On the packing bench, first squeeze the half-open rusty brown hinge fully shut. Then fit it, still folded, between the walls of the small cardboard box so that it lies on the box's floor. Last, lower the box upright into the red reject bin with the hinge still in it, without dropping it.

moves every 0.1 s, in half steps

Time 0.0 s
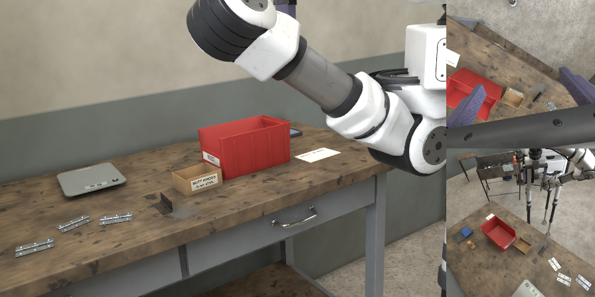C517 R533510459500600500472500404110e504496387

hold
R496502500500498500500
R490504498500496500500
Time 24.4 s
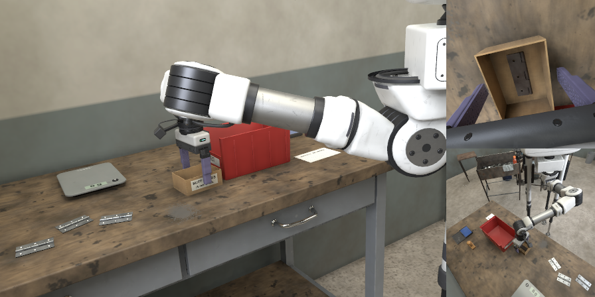C517 R474596505500600500445500584103e487524417

hold
hold
R500500500500500500497
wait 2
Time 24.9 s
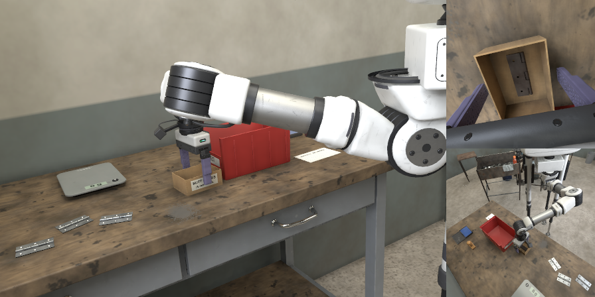C517 R474596505500600500445500584103e487524417

hold
R500500500500500500497
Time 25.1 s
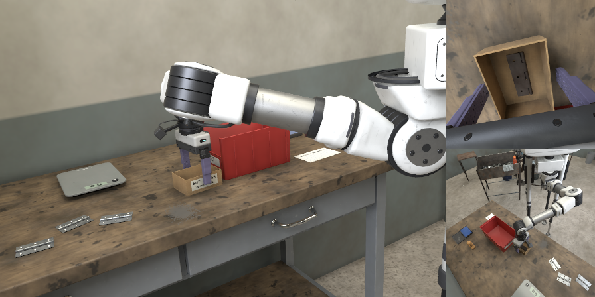C517 R474596505500600500445500584100e487524417

hold
R500500500500500500497
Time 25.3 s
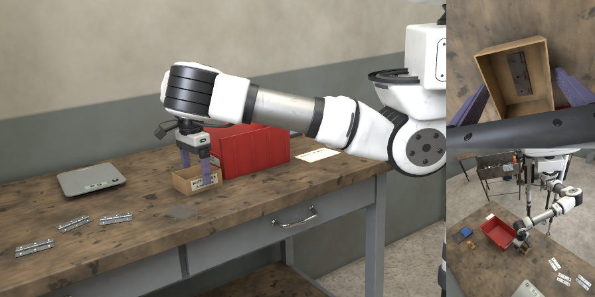C517 R474596505500600500445500584097e487524417

hold
R500500500500500500497
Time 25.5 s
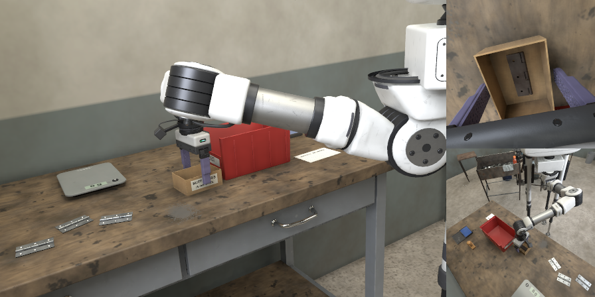C517 R474596505500600500445500584094e487524417

hold
R500500500500500500497
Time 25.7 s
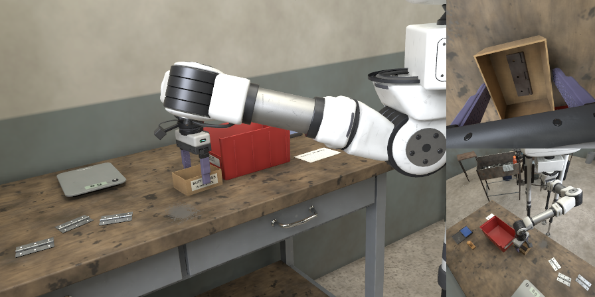C517 R474596505500600500445500584091e487524417

hold
R500500500500500500497
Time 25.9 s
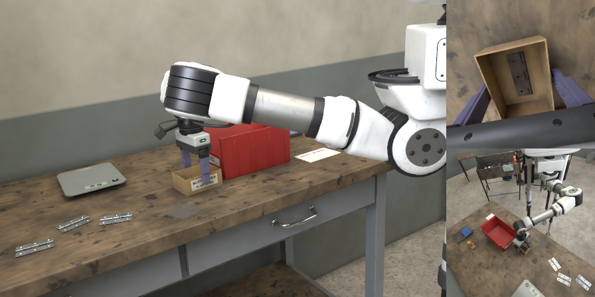C517 R474596505500600500445500584088e487524417

hold
R500500500500500500497
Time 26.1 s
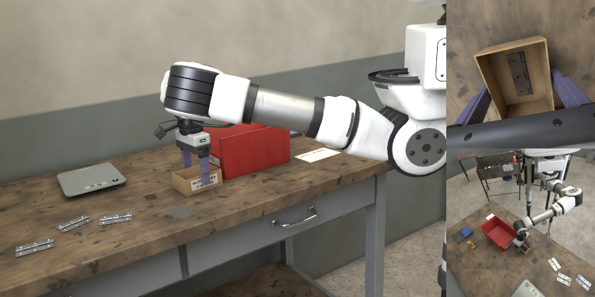C517 R474596505500600500445500584085e487524417

hold
R500500500500500500497
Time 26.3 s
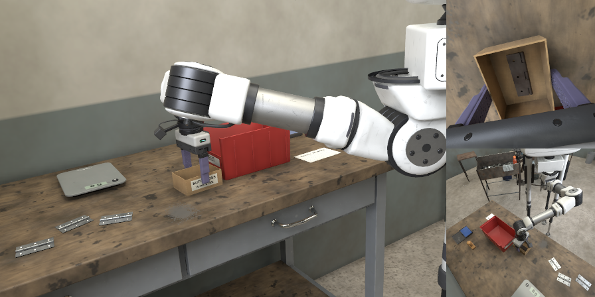C517 R474596505500600500445500584082e487524417

hold
R500500500500500500497
hold
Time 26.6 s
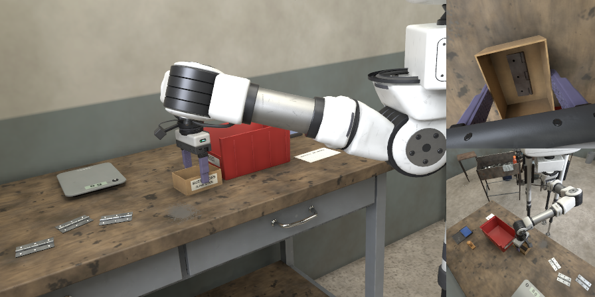C517 R474596505500600500445500584078e487524417

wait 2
R500496498
R500488496
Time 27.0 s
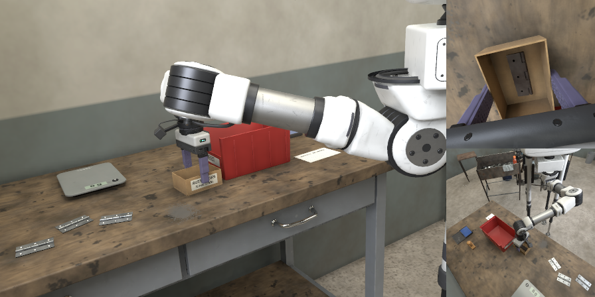C517 R474596505500600500445500584078e487524416

R498480498
R498472500
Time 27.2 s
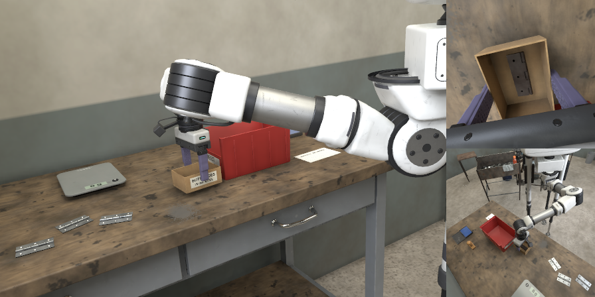C517 R474594505500600500445500584078e487523416

R496464498
R496458496
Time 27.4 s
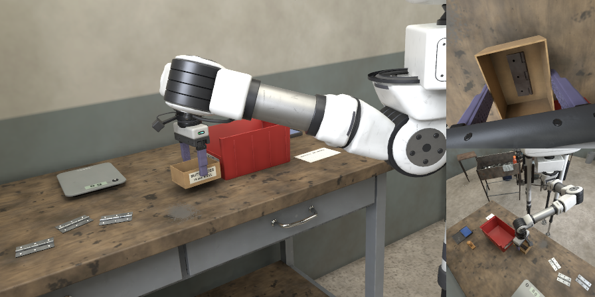C517 R473590504500600500445500584078e488521416

R496448496
R496444498e502494496
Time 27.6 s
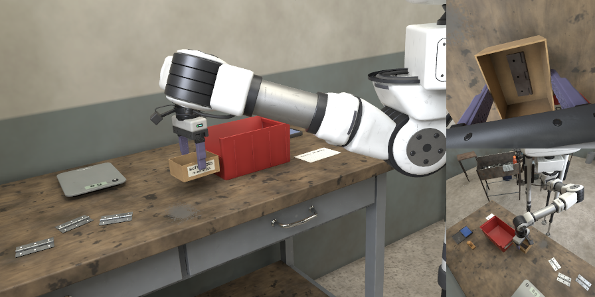C517 R473586504500600500445500584078e489519415

R496442498e498506496
R496444498e500500498
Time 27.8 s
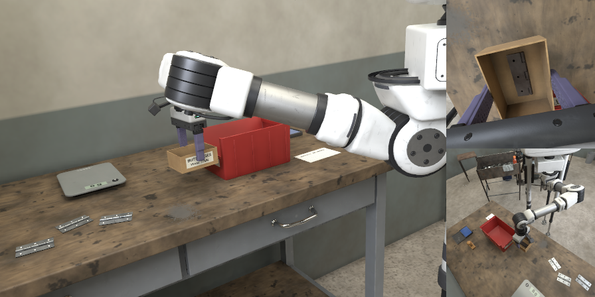C517 R473580504500600500445500584078e488520415

R496446500500502500500e504488502
R500448502500504500500
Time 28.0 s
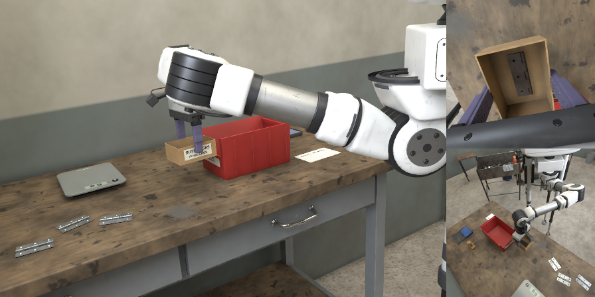C517 R472573504500600500446500584078e489518415

R502452504500508500500
R504454506500514500500
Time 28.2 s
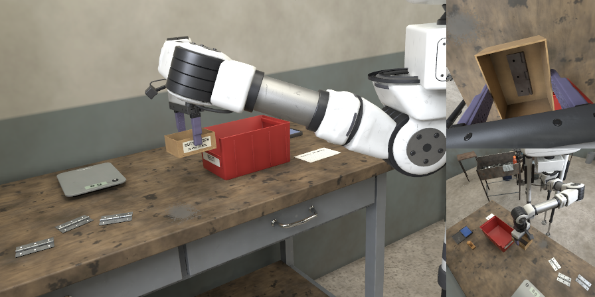C517 R472569505500600500448500586078e490517415

R508456508500518500500
R512458510500520500500
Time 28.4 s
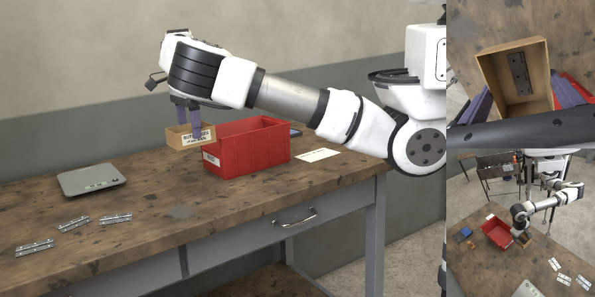C517 R473564505500600500454500589078e490515416

R514460512498524500500
R514462512500530500500
